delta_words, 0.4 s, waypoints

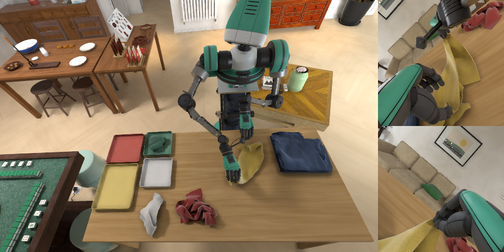R 165 973 376, 11 86 -50, 19 -51 -84, 0, tips 16 43 124, 22 47 124, 4 52 127, -13 47 122, -28 49 110. L 239 955 649, 1 99 -14, -1 14 99, 44, tips 15 -17 124, 21 -77 125, 4 -76 125, -13 -77 121, -28 -78 109. Base. Camera 1108, -7 79 61, 100 9 0

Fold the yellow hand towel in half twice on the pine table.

R right 1 down 2 away 1 tipaway 10 ccw 7 tipleft 3t502522490i498490495m501489495r500500500l500500500 L left 23 down 19 near 10 tipaway 1 ccw 7 close 1t500500500i499500500m500500500l500500500 B500500500
